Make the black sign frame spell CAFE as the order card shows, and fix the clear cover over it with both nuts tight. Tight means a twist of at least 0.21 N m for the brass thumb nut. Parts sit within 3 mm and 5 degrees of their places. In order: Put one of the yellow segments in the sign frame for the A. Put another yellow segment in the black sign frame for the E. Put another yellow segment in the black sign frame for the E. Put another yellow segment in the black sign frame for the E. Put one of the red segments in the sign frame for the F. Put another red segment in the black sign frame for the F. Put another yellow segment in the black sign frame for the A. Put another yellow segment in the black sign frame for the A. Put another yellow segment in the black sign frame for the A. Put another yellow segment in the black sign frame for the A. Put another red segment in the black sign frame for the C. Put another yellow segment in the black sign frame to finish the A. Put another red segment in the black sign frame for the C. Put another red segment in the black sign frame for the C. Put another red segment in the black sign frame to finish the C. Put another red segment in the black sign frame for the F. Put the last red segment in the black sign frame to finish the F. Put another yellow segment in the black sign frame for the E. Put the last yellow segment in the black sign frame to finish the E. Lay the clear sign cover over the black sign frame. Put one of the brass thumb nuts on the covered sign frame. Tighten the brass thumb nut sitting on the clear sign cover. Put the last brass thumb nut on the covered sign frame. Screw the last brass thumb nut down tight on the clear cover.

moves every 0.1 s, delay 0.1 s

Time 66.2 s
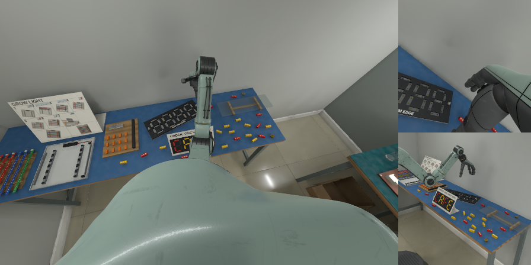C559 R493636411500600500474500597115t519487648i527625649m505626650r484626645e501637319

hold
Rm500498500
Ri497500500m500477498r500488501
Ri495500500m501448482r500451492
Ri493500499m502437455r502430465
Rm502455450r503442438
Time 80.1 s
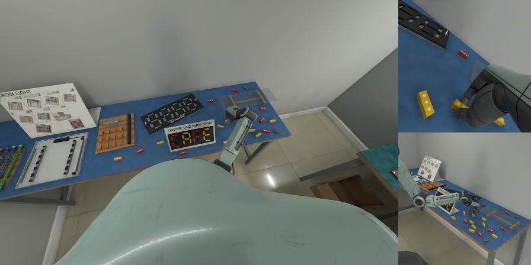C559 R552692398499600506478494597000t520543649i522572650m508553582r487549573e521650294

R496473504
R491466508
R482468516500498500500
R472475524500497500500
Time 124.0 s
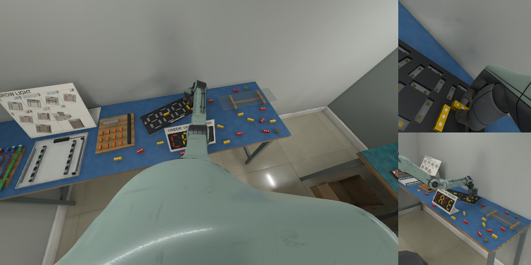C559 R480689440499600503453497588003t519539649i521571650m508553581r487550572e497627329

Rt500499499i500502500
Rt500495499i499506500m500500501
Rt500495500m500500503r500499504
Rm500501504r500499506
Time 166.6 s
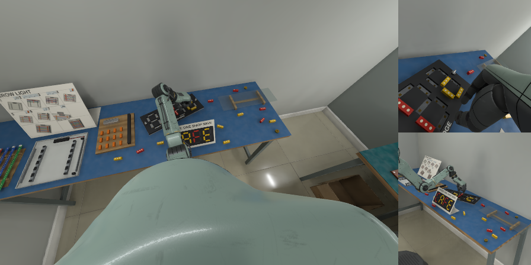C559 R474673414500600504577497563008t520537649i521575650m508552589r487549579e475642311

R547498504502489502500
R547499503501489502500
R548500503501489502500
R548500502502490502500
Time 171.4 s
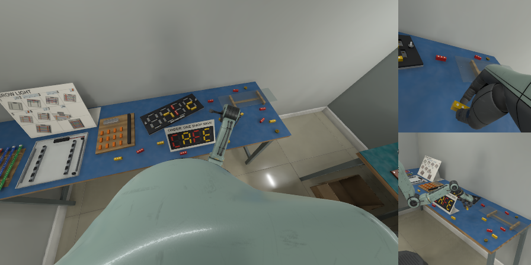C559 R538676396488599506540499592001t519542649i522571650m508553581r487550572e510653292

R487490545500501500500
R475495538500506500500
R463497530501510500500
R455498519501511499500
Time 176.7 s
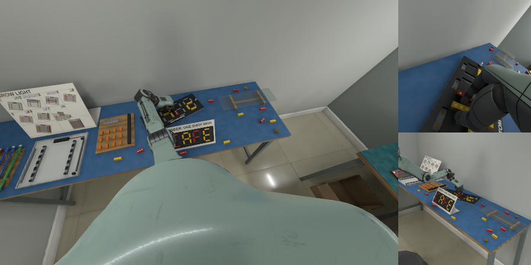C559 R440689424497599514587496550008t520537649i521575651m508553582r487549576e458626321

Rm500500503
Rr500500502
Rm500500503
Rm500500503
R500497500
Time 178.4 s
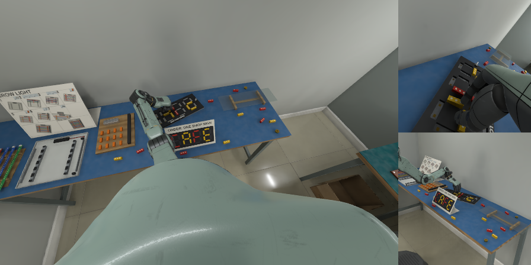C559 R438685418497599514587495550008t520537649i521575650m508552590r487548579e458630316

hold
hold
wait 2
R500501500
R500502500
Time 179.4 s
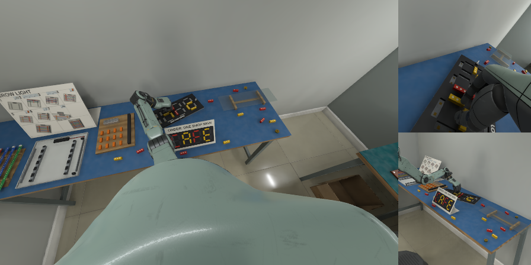C559 R438686418497599514587496550008t520537649i521575651m508552590r487548579e458630316

R500502500
R501502500
hold
hold
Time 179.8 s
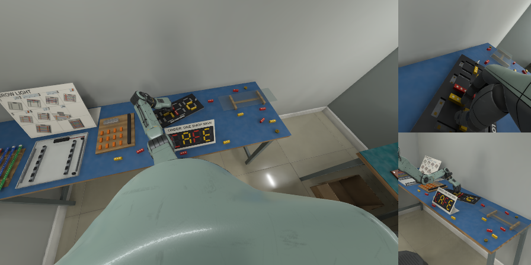C559 R438687418497599514587495550008t520537649i521575650m508552590r487548579e458630316

hold
R500492500t500497500i500503500
R501483500
R509474500
R519471499500499500500
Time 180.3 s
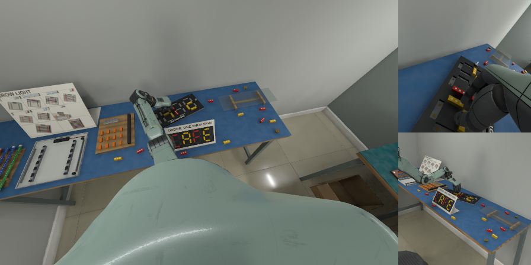C559 R439682418497599514587496550011t519535649i521577650m508552590r487548579e459631316

R532476500499493500500
R543484502499487499500
R549491501499484498500
R551496500499483498500
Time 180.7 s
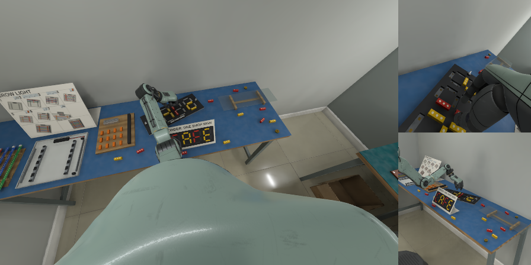C559 R451673418496599513581496559012t519534649i521578650m508552590r487548579e467637313

R551499500499483498500
R550500501499483498500
R549500501499484498500
R549500501499484499500
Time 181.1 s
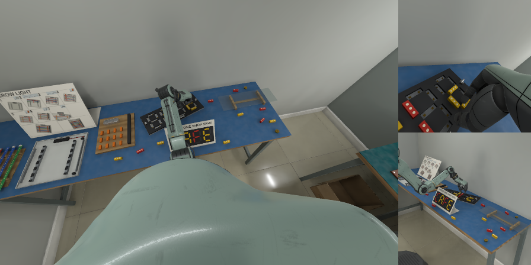C559 R474672418496599510562495578012t519534649i521578650m508552590r487548579e481645307

R550500501499483499500
R551500500499483498500
R550500498499484498500
R549499495499484499500
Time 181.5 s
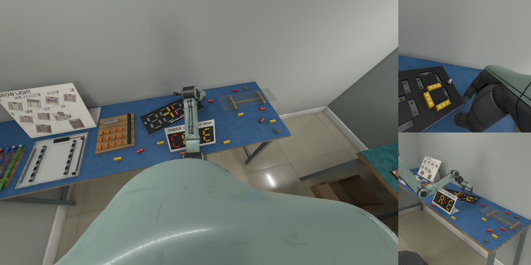C559 R496672418496600507540495592012t519534649i521578650m508552590r487548579e493648305

R548500490499483499500
R548500485499483498500
R546500481499484498500
R543499478499484498500
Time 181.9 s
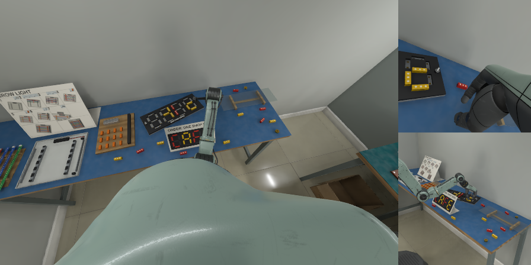C559 R521672413498600504511496599012t519534649i521578650m508552590r487548579e508649302

R541500474499483499500
R540501471498483499500
R537501468498486499500
R532501464499489499500
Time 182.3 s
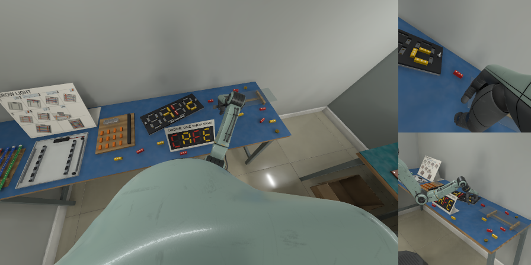C559 R537672402499600502488498599012t519534649i521578650m508552590r487548579e515649299

R525503459499493499500
R518505456
R508506454
R499507453
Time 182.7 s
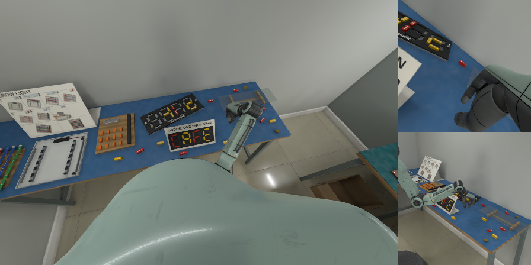C559 R549673382500600502477498597012t519534649i521578650m508552590r487548579e518654285

R492510454
R489514456
R490519464
R492523474
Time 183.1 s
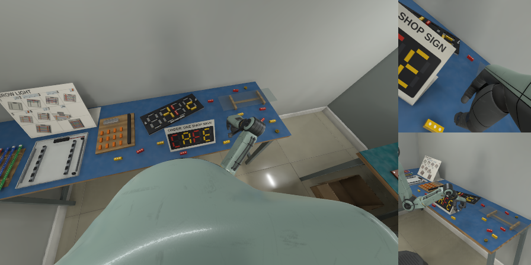C559 R546678362500600502477498597012t519534649i521578650m508552590r487548579e509660270

R495525485
R497524493
R498519497
R499513499
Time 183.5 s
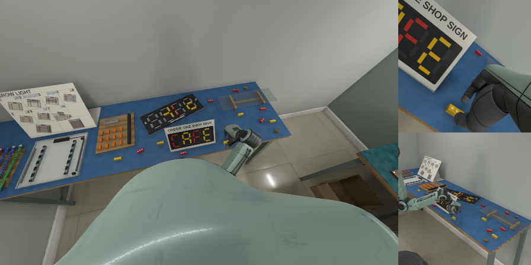C559 R544689356500600501477499597012t519534649i521578650m508552590r487548579e505661264

R499509500
R500506501
hold
hold
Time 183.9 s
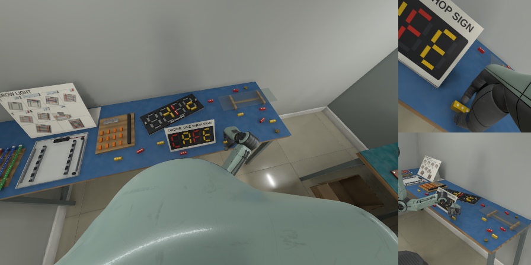C559 R544692356500600501477499597012t519534649i521578650m508552590r487548579e505662263

hold
R500500499t500505500i500496500
R500500498t500507500i500494500
Ri500494500
Rt500506500i501494500
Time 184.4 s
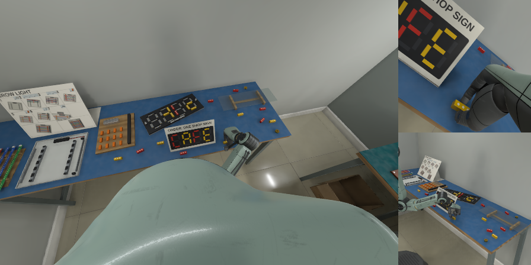C559 R544692355500600501477499597005t520539649i521573651m508552590r487548579e504662263

R500500500t500505500i501494500
Rt500502499i500497499
Rt500505498i501493498m500500497r500500498
Rm500499496r500500496
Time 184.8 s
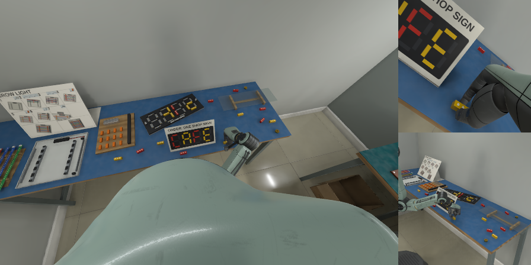C559 R544692355500600501477499597001t519541649i521571651m508552589r487548579e504662263

Rt501507498i501493498
Rm500500496r500500496
hold
Rm500500496r500501497
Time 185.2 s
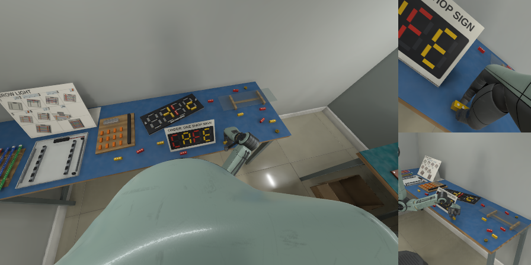C559 R544692355500600501477499597000t519542649i521570651m508552585r487549574e504662263

R500498500
R500492500m500501497r500501498
R500483501
R501474505
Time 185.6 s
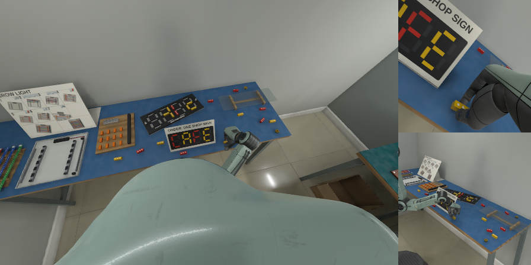C559 R544688355500600501477499597001t519542649i521570651m508553581r487550572e505661264

R503468510
R507469522
R510475534
R511484542
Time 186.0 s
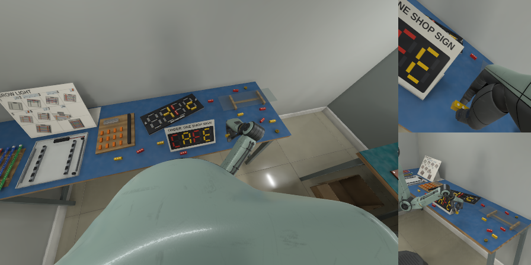C559 R547676365500600501477499597001t519542649i521570651m508553580r487550571e513658276

R509491546
R504494547
R496496546
R486497544501502500500
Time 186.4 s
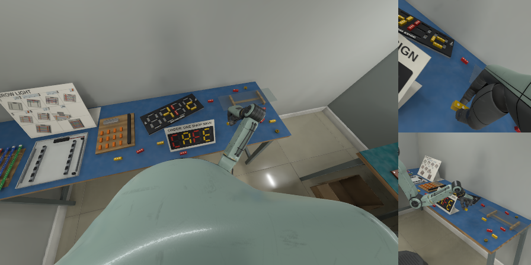C559 R549673383500600500477500597001t519542649i521570651m508553580r487550571e519653288

R478498541501505499500
R470499537501510499500
R465500533502515499500
R463500530502517499500
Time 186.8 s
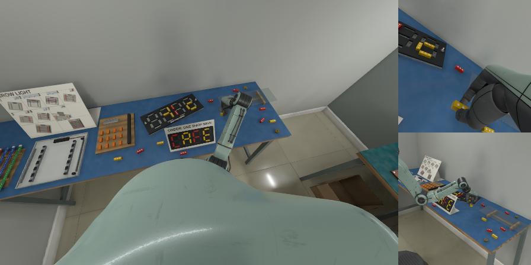C559 R538672401500600500488500599001t519542649i521570651m508553580r487550571e517649298

R460501526501517500500
R458501521501518500500
R456501517501518499500
R454501511501517499500
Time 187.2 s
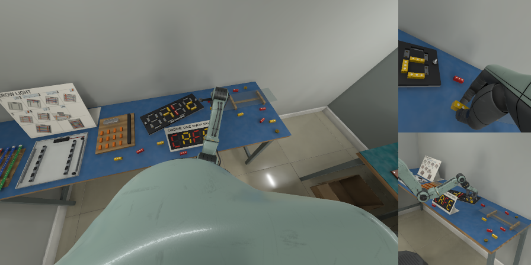C559 R518672413500600500519500598001t519542649i521570651m508553580r487550571e504648304

R453500506501517499500
R453500500501517499500
R453501496501517500500
R453502494501517500500
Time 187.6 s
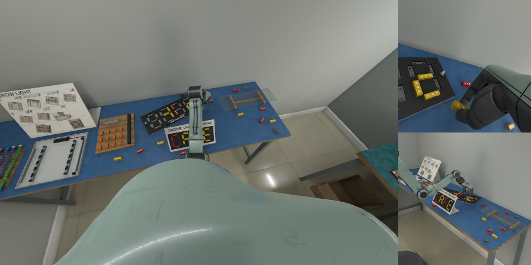C559 R500672414501600502541498591001t519542649i521570651m508553580r487550571e495648304

R453502492500516500500
R453501491500516500500
R453501491500517500500
R453501491499517500500
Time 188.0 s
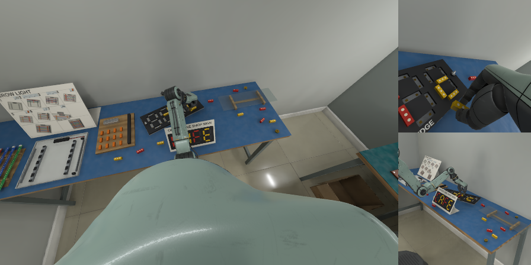C559 R479673411502600502563497577001t519542649i521570651m508553580r487550571e483647304

R453501491499517500500
R454501491500517500500
R454501491500516500500
R455504492499512500500
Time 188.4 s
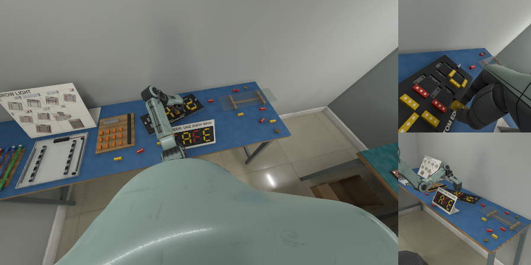C559 R458674406502600502582497558001t519542649i521570651m508553580r487550571e470642308

R456507492499508500500
R462511492500504500500
R470515494
R481518496
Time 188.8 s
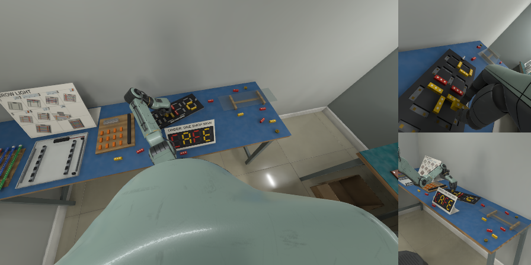C559 R438679403503600502587496548001t519542649i521570651m508553580r487550571e457635311

R491520498
R496517499
R499512500
R500508500
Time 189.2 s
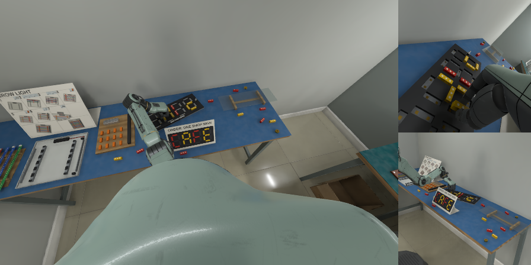C559 R435686402503600501587497549001t519542649i521570651m508553580r487550571e456634311

R501506500
hold
hold
hold
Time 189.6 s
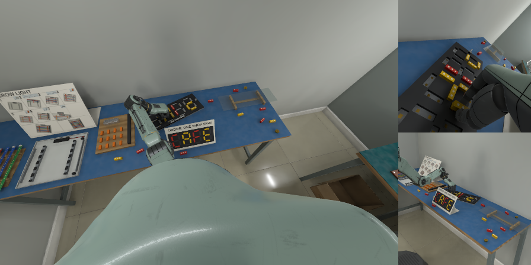C559 R436688402503600501587497549001t519542649i521570651m508553580r487550571e456635310

hold
R500501500500501500500
R500502500
R500502500
R500502500
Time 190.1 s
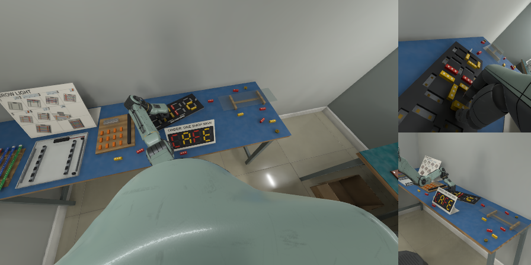C559 R436688402503600501588497548001t519542649i521570651m508553580r487550571e456634311

hold
R500501500
hold
R500500500
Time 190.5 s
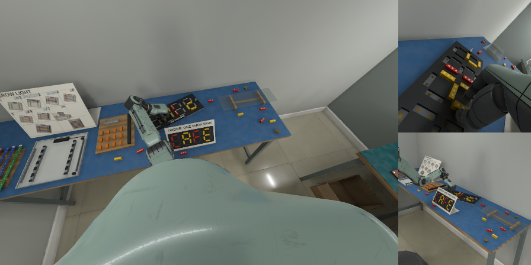C559 R436689402503600501588497548001t519541649i521570651m508553580r487550571e456634311

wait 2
Rt501503499i500497499
Rt499500500i500499500
Rt500499500i500501500
hold
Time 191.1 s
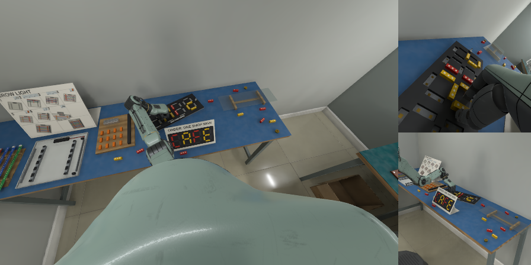C559 R436689402503600501588497548003t519540649i521571651m508553580r487550571e456634311

Rt500499500i500501500
Ri500501500
Rt500495500i499505500m500500501
Rt500494500i499507500m500500503r500499504
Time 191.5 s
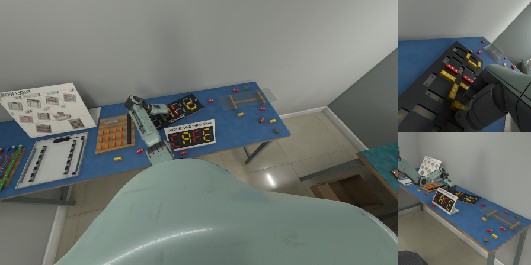C559 R436689402503600501588497548005t519539649i521572651m508553580r487550571e456634311

Rt500496500r500499506
Ri500502500m500500503r500499506
Rm500500503r500500504
hold
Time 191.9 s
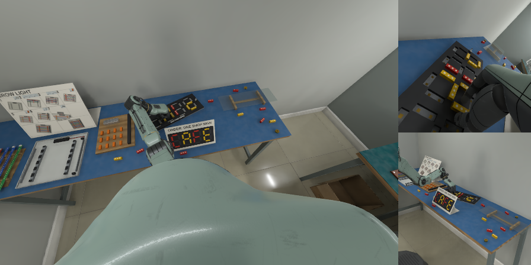C559 R436689402503600501588497548012t519534649i521578651m508553584r487549578e456634311

Rm500500503
Ri500500499r500500501
Rm499500503
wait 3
R500492499
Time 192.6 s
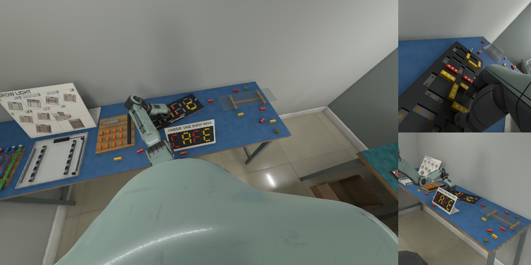C559 R436689402503600501588497548012t519534649i521578650m508553589r487549580e456634311

R499482499
R495475496500497500500
R490472491500494500500
R483476483499490500500
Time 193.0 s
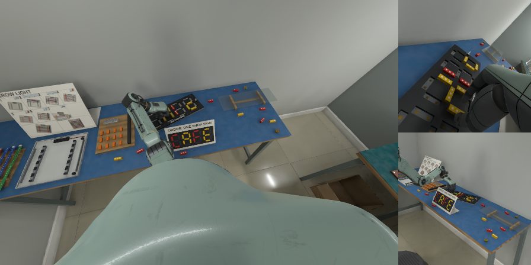C559 R434680401503600502586497551012t519534649i521578650m507553589r487549580e456636309

R476483478499485500500
R472490476500483500500
R472495475500483500500
R471498475499482500500
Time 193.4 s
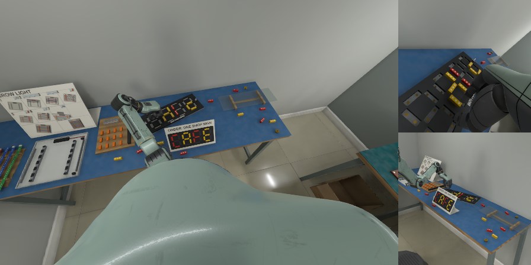C559 R423673391502600502573497569012t519534649i521578650m507553589r487549580e455641300

R471499475499482500500
R472499474499483500500
R472499474499483500500
R473499473499483501500
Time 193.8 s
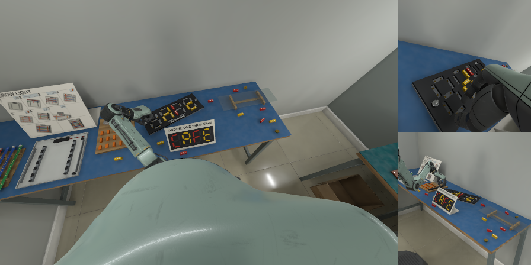C559 R410672380502600502551497586012t519534649i521578650m507553589r487549580e454645292

R474500471499483501500
R475501470500483501500
R477502469500483501500
R478503469499483500500
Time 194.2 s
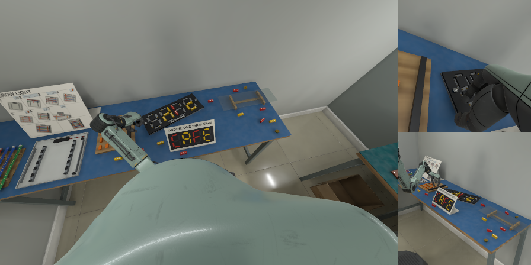C559 R400672368501600502530498595012t519534649i521578650m507553589r487549580e455648285

R479504469499483500500
R480505468499483501500
R480504467499483501500
R480504466499485500500
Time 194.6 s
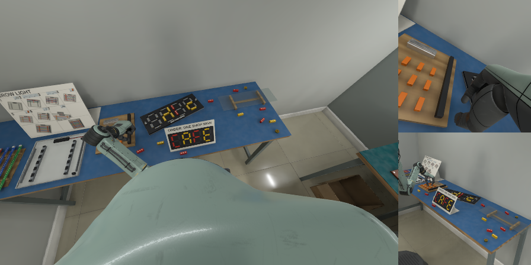C559 R389674352501600501500499600012t519534649i521578650m507553589r487549580e459653276

R479505465500488501500
R477508464500493501500
R477512464
R481517470499500500500
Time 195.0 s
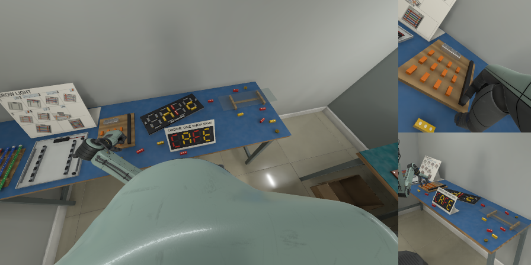C559 R379677336500600502485498599012t519534649i521578650m507553589r487549580e458654269

R487522477
R492523486
R497521494
R499517499
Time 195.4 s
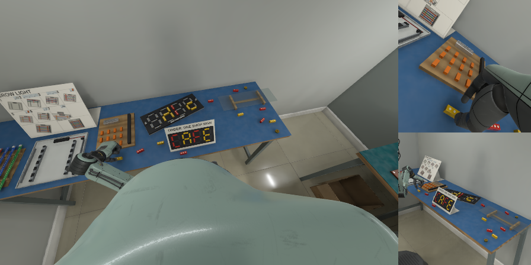C559 R374686328500600501485499599012t519534649i521578650m507553589r487549580e459655267

R500513500
R501508500
R501505500
hold
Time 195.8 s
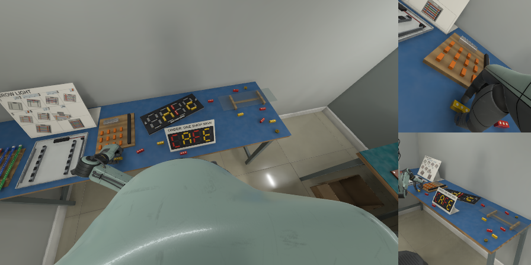C559 R374692327500600501485499599012t519534649i521578650m507553589r487549580e460656266

R500501500
hold
hold
Rt501503499
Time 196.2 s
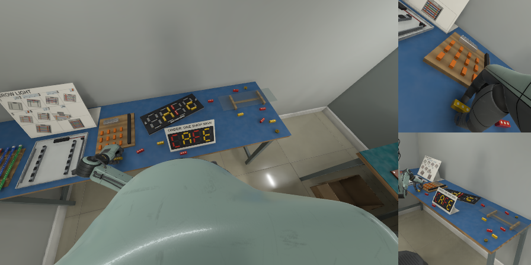C559 R374692327500600501485499599012t519534649i521578650m507553589r487549580e460656266

R499499501t500506500i500496501
Ri500496500
Rt500504500i500495500
Rt500505500i500494500
Rt500505500
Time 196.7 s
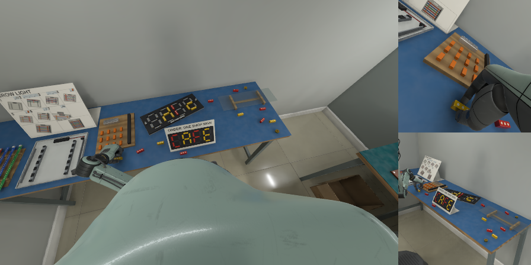C559 R373692327500600501485499599004t519540649i521573650m507553589r487549580e460655266

Rt500502500
Rt501503498i501495498r500500499
Rt501505498i501494498m501499496r500500496
Rt501507498i501493498
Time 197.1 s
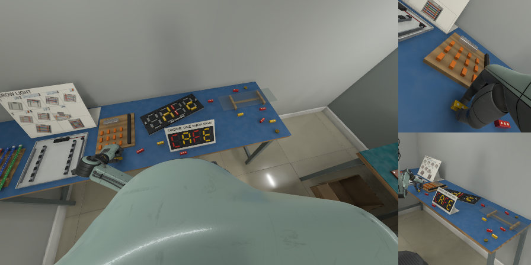C559 R373692327500600501485499599002t519541649i521570650m507553589r487549579e460655266

Rm500500496r500500496
Rm500500496r500500497
R500499500m500500496r500500497
R500492500
